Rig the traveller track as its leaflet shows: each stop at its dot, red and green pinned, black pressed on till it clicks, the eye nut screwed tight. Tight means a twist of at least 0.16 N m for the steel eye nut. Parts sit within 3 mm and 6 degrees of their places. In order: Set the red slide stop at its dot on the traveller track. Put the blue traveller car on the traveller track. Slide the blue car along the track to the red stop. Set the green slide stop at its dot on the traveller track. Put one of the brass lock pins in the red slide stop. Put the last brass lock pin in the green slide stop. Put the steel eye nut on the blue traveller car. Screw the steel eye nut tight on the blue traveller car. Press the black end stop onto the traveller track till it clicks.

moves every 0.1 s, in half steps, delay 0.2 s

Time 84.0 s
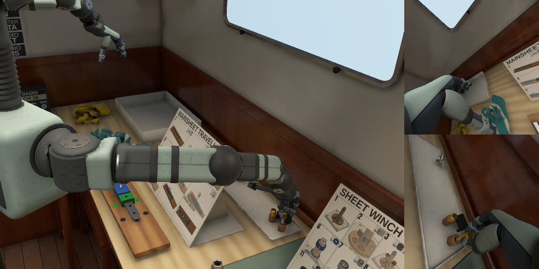C526 R569690502500600500557500582011t513528604i517552606m503552605r489547602e513610435 L429594580499600500439499420080t513510603i518411604m503411605r489410602e351541529

R449452421500434500500t502515494i499489496m501495498
R438462417500428500500
R425470420500428500500
R411476428500432502500t502515495m500495498
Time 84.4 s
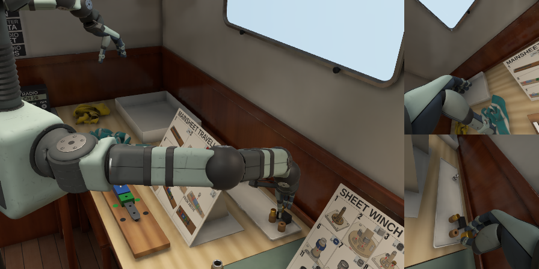C526 R563678491501600500528500596011t513529604i518551605m503552605r489547602e513603420 L429594580499600500439499420080t513510603i518411604m503411605r489410602e351541529

R396480439500436502500
R387486449500442502500
R381488464500450502500
R377490482498458501500
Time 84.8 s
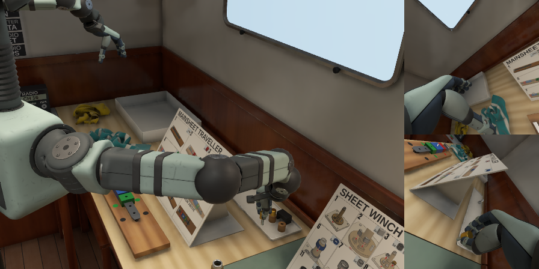C526 R545673476501600501479499598011t513528604i518551605m503552605r489547602e509600405 L429594580499600500439499420080t513510603i518411604m503411605r489410602e351541529

R378490501498466500500
R381492516500472500500
R385492533500480502500
R390496551500488502500e512490526
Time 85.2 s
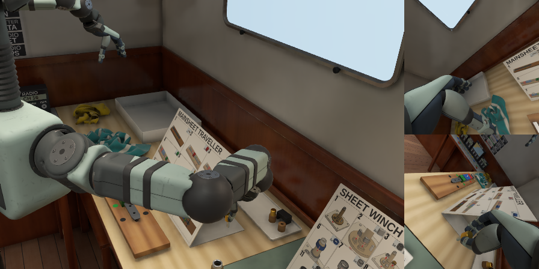C526 R520671471501600501450500587011t513528604i518551605m503552605r489547602e505603396 L429594580499600500439499420080t513510603i518411604m503411605r489410602e351541529

R397498567e522480545
R402498579500502500500
R406498586500506500500
R408500586502510500500
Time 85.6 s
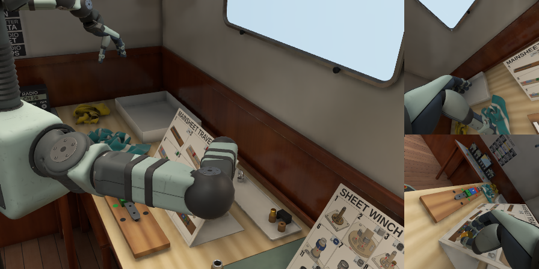C526 R498670481500600500441500581011t513529604i518551605m503552605r489547602e507601400 L429594580499600500439500420080t513510603i518411604m503411605r489410602e351541529

R412502587502514500500
R414502588502518500500
R416502588502520500500
R416504588502524500500e488490631
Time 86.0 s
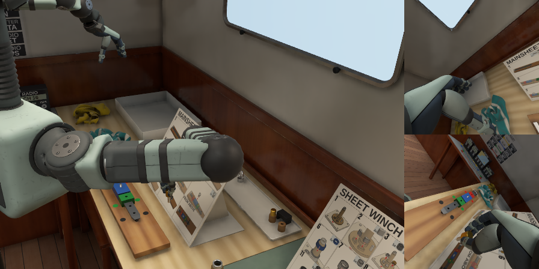C526 R479671499500600500447500585010t513529604i518551605m503552605r489547602e512594420 L429594580499600500439499420080t513510603i518411604m503411605r489410602e351541529

R416504590502528500500e474494638
R414502588500528500500e459494638
R412500587500526500500
R411502585502526500500
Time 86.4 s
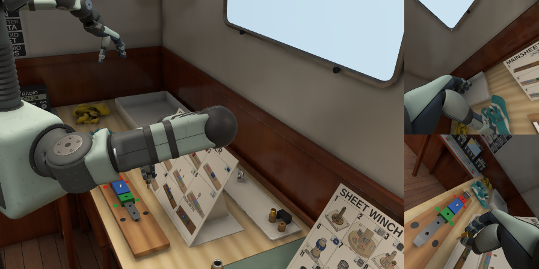C526 R461672518500600500462500592010t513529604i518551605m503552605r489547602e510591447 L429594580499600500439499420080t513510603i518411604m503411605r489410602e351541529

R417504586502528499500
R421510585500526498500e411510610
R425518576502524500500
R437528561502520500500
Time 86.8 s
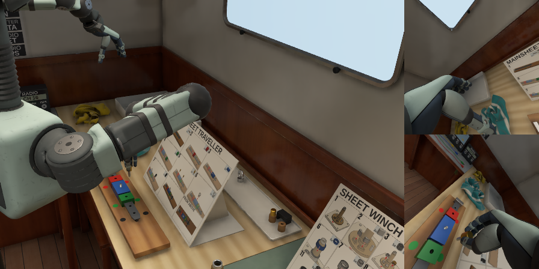C526 R443673537500600500481500598010t513529604i518551605m503552605r489547602e495589475 L429594581499600500439499420080t513510603i518411604m503411605r489410602e351541529

R457536541502514500500
R479540519
R495534505500502500500
R502524500
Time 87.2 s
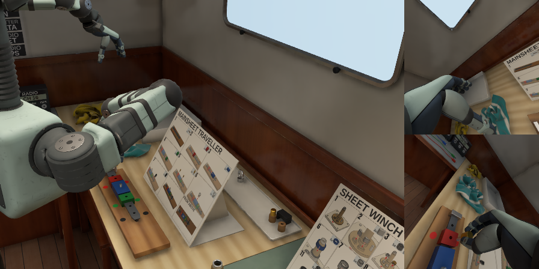C526 R430679551500600500495500600010t513529604i518551605m503552605r489547602e479595491 L429594581499600500439499420080t513510603i518411604m503411605r489410602e351541529

R502510500
hold
hold
hold
